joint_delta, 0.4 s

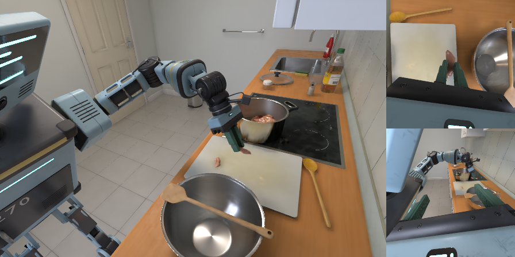R joints 90 17 -2 129 -80 87 -3, 356 -84 364, 6 99 -15, 98 -3 22, 110. L joints -19 123 52 87 -74 61 11, 627 401 182, 50 -11 -86, -23 -97 -1, 16. Torso joints 387. Camera 753 -82 579, -43 71 -55, 88 48 -5

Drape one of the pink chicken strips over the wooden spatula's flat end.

L496494543517585530325499
